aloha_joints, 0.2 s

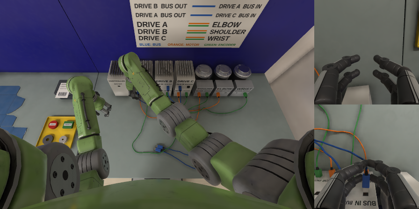R joints -35 27 31 42 135 126 79, 523 115 961, -2 -2 -100, -3 100 -2, 0, tips 18 -2 146, 18 6 147, -18 11 146, -18 -15 146. L joints 18 -33 76 62 47 -128 -72, 423 306 949, 2 -1 -100, 18 98 0, 28, tips 19 22 146, 18 -22 146, -18 -23 147, -18 22 146. Torso joints 818. Base. Head 0 62. Camera 98 2 1646, 47 0 -88, 0 -100 0
[0.316, -0.584, 1.321, 1.075, 0.817, -2.243, -1.257, 0.22, 0.019, 0.022, 0.146, 0.018, -0.022, 0.146, -0.018, -0.023, 0.147, -0.018, 0.022, 0.146, -0.616, 0.475, 0.541, 0.726, 2.360, 2.201, 1.379, 0.00, 0.018, -0.002, 0.146, 0.018, 0.006, 0.147, -0.018, 0.011, 0.146, -0.018, -0.015, 0.146, 0.818, 0.000, 0.000, 0.000, 0.002, 1.080]

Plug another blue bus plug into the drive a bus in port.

[0.316, -0.586, 1.322, 1.076, 0.817, -2.243, -1.258, 0.22, 0.019, 0.022, 0.146, 0.018, -0.022, 0.147, -0.018, -0.023, 0.147, -0.018, 0.023, 0.146, -0.608, 0.515, 0.507, 0.705, 2.378, 2.172, 1.389, 0.00, 0.018, 0.029, 0.123, 0.018, -0.038, 0.111, -0.018, -0.031, 0.115, -0.018, 0.030, 0.115, 0.819, 0.000, 0.000, 0.000, 0.003, 1.079]
